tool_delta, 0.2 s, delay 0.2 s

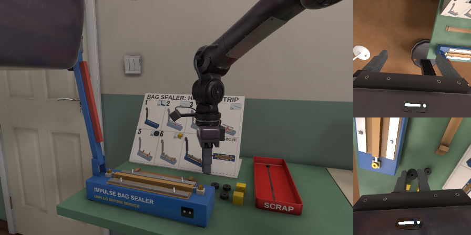R 82 248 582, 0 100 0, -1 0 100, 23. L -387 -60 803, 0 100 0, 94 0 -34, 110. Base. Camera 341, 0 18 98, 100 0 0

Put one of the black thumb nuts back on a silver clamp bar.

R529497487500500467496 L500500500500500500500 B500500500
